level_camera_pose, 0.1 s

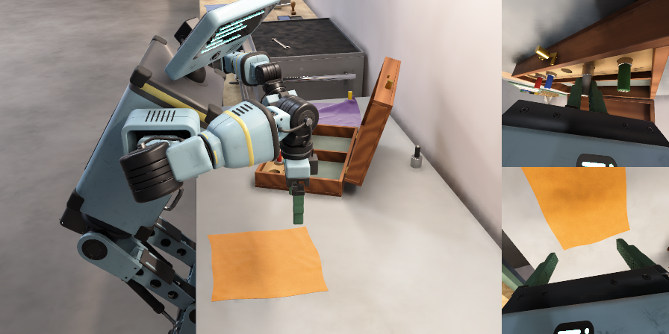R 75 631 1021, 0 100 0, -1 0 100, 110. L 108 723 1635, 35 69 -64, 88 0 48, 14. Base. Camera 794, -2 47 88, 100 4 0
R519658505500600500499500600110 L527681659535569436588500548014 B500500500

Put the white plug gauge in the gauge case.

L527682659535569436588500548000
